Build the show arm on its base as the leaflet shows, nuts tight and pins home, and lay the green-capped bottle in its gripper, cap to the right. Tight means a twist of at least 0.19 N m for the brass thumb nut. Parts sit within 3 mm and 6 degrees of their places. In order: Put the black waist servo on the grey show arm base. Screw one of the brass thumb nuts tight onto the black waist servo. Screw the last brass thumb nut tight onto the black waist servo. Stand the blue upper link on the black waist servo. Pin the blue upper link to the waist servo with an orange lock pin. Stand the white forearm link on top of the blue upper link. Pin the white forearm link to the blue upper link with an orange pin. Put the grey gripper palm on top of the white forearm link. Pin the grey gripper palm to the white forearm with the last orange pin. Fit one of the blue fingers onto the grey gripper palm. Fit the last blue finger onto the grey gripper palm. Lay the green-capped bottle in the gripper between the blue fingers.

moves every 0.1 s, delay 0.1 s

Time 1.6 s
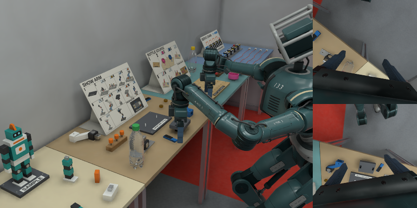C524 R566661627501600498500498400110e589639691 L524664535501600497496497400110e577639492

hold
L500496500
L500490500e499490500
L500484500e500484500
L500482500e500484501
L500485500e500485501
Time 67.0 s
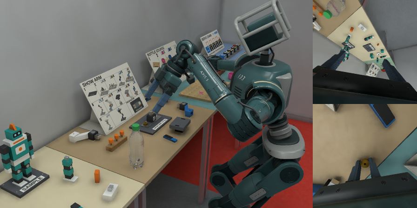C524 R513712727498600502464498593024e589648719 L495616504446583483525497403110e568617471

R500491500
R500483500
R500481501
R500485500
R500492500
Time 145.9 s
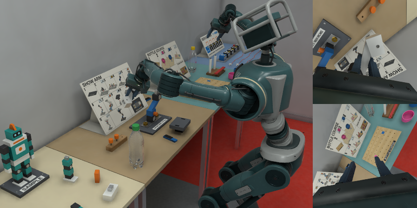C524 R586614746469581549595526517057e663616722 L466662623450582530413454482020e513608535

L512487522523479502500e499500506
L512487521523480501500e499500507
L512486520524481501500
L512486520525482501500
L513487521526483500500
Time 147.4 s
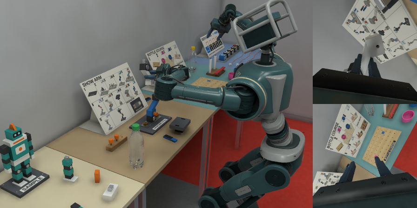C524 R586614746469582549595526517057e663616722 L487643658416522549469555423020e509623558

L516514510525497499500
L513520508520498499500
L508521505512499500500e505534509
L503518501505499500500e505531503
L501511500e503522498
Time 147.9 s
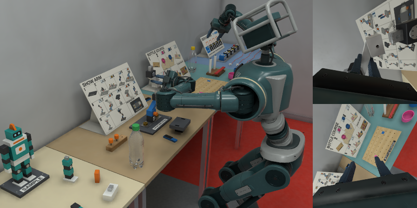C524 R586614746469582549595526517057e663616722 L494650663414504550474582449020e510641566

L500505500e502512498
hold
hold
hold
hold
hold
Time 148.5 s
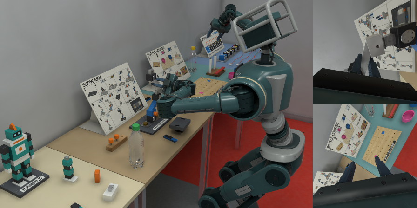C524 R586614746469582549595526517057e663616722 L494653663413503550474583450020e511647565

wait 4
L500503501
L500507501
L500511501
L500513501
L500514500
L501512500501501501500
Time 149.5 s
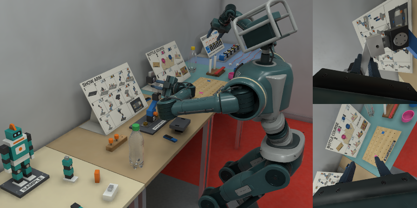C524 R586614746469581549595526517057e663616722 L494658663413503550474583450020e512650565

L500508500
L500503500500500500500
hold
hold
hold
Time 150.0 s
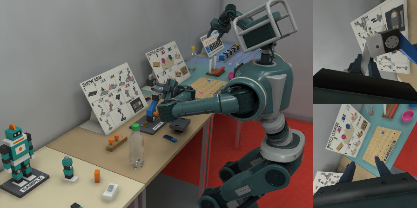C524 R586614746469581549595526517057e663616722 L495661663414503550474583450020e513652565

hold
hold
L500501500500500500515
hold
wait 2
L504500498
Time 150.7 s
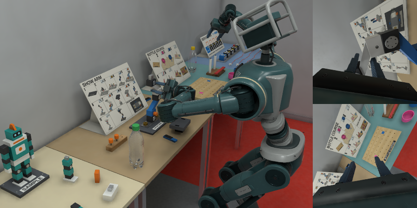C524 R586614746469581549595526517057e663616722 L495661663414503550474583450035e513652565

L513499493
L519500486500500499505
L520502479498500496500
L511507471495499491500
L497513464491498484500e494496467
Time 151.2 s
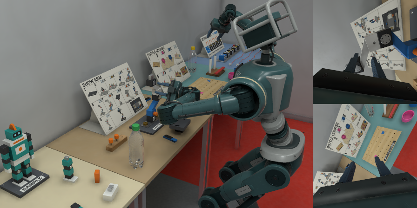C524 R586614746469582549595526517057e663616722 L501662658414506551476583449040e513654562

L484518459488498478500e494490458
L478520457487498475500e496487453
L473522456486498474500e499485451
L470521458486499474500e501481453
L466519461486499474500e503481461
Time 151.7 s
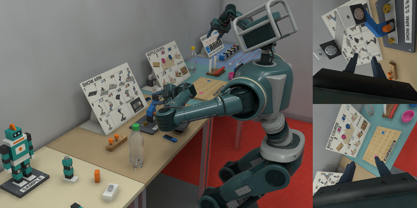C524 R586614746469581549595526517057e663616722 L494671636423548542508573432040e511649541

L464517464486499474500e503482472
L463515467487500475500
L462514469487500476500
L462513469487500476500
L462511469486500476500
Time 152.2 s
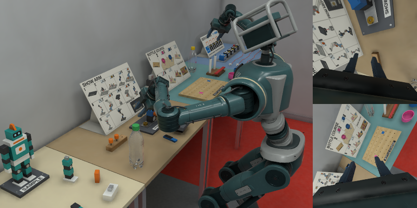C524 R586614746469581549595526517057e663616722 L472681616457588523538540417040e511640528

L464509471487500477500
L466508473488500479500
L470511476489500481500
L475518479491500485500
L482523485493500490500
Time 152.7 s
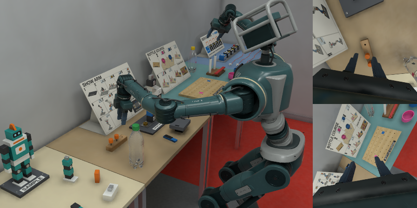C524 R586614746469581549595526517057e663616722 L456686602492600504547507412040e509638540

L490522491496500495500
L496517496
L499510499
L500504500
hold
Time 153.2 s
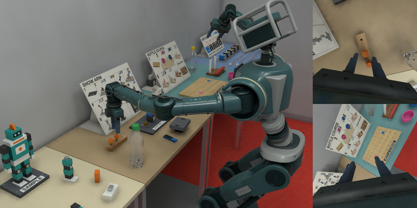C524 R586614746469581549595526517057e663616722 L451695598502600498547497412040e509640549

hold
hold
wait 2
L500510499
L500518499e500505501
L500521499e500506502
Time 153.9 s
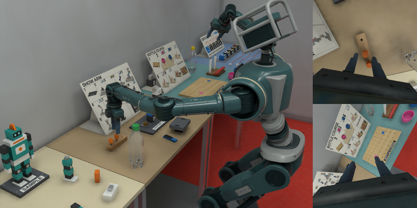C524 R586614746469581549595526517057e663616722 L451697598502600498547497412040e509641548

L500516500500501500500e501504501
L500511500e501504501
L500505500
hold
hold
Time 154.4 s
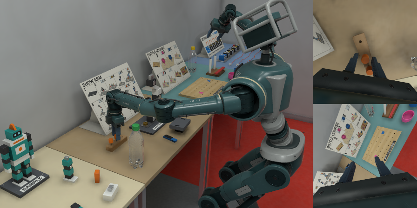C524 R586614746469581549595526517057e663616722 L452704598502600497546497411040e509643549

L500500500500500500460
hold
hold
hold
hold
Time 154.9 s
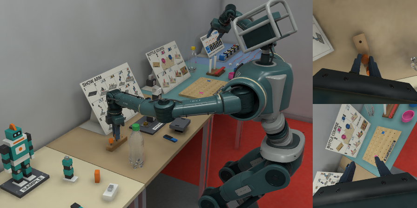C524 R586614746469581549595526517057e663616722 L452704598502600497546497411021e509643549

hold
L500498500
L500489500
L500480500
L500479499
L500484499
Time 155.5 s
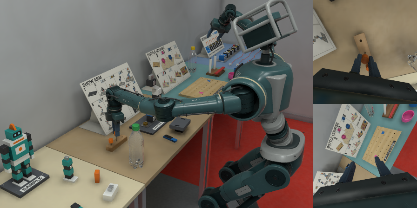C524 R586614746469581549595526517057e663616722 L452699598502600497546497411021e509642549

L500491500
hold
hold
hold
L508498508502501505500
L516496516505503510500
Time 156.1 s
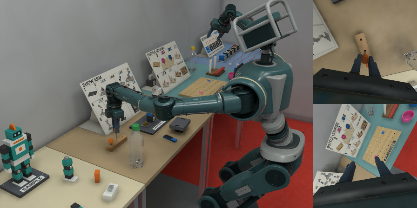C524 R586614746469581549595526517057e663616722 L452695598502600497546497411021e509640548

L525494522507505516500
L530492527509507519500
L535490532510508521500e505502473
L538488535510508523500e504501482
L539487536510508524500e503503489
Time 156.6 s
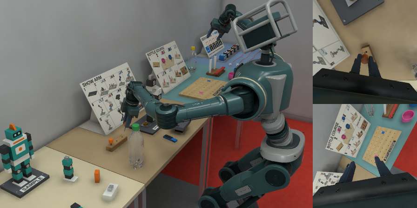C524 R586614746469582549595526517057e663616722 L465692610473596511535521408021e511642533

L540488537510508525500e501506500
L540487536509508525500
L540486536508507526500
L540485536508506526500
L540485536507506526500e498515537
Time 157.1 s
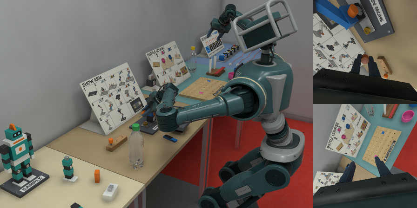C524 R586614746469581549595526517057e663616722 L485685629437570532506546411021e511646534

L540484535507505527500e500514545
L542484535507504528500e504516552
L542484533506503527500e508514555
L540484532506502526500e511510555
L531486529505502522500e512506547
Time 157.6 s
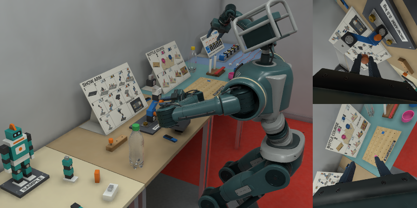C524 R586614746469581549595526517057e663616722 L509676649414524545471551419021e513655564

L519489526504501517500e511503536
L504493521502501511500
L493497515501501506500
L490499508
L494499503
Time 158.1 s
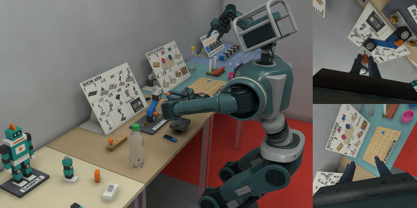C524 R586614746469582549595526517057e663616722 L515672660412502547459547422021e516655575

hold
L499500500
hold
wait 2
L498500501
L495500502501501499500
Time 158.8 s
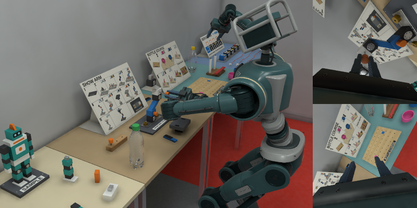C524 R586614746469581549595526517057e663616722 L513672661412502548459547422021e516655574

L491500504
L489500506
L487500508e499496501
L487500508e499495502
L488500507e499496501
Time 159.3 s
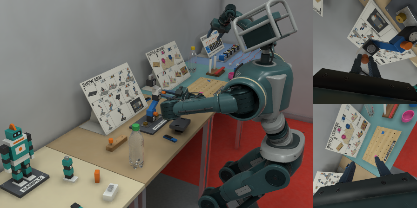C524 R586614746469582549595526517057e663616722 L508671664412502548458548423021e516654574

L491500505
L494500503
hold
L499500501
hold
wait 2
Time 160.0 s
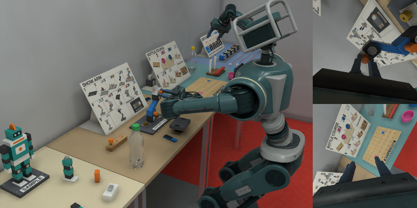C524 R586614746469581549595526517057e663616722 L504671666413502548458548423021e515653574

hold
L499500501500500500515
hold
hold
hold
L505501497
